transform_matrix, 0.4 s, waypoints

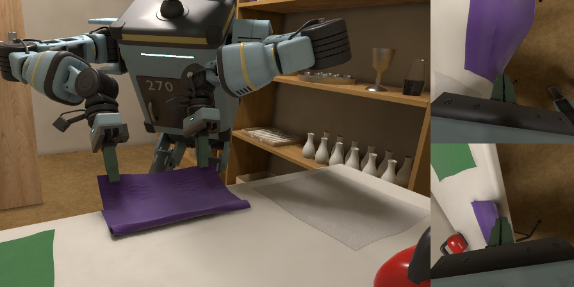R 581 50 794, 41 41 -81, -57 -57 -58, 2. L 433 198 796, 42 21 -88, -63 -63 -46, 2. Camera 1144 398 1064, -93 -22 -28, -25 97 5
right matrix: 0.706 -0.575 0.414 0.581 -0.709 -0.574 0.411 0.050 0.002 -0.584 -0.812 0.794; gripper: 0.002
left matrix: 0.652 -0.628 0.425 0.433 -0.746 -0.631 0.212 0.198 0.135 -0.455 -0.880 0.796; gripper: 0.002

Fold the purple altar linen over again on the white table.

right matrix: 0.706 -0.576 0.412 0.611 -0.708 -0.575 0.409 0.079 0.002 -0.581 -0.814 0.821; gripper: 0.000
left matrix: 0.652 -0.630 0.422 0.464 -0.746 -0.632 0.209 0.229 0.135 -0.451 -0.882 0.822; gripper: 0.000
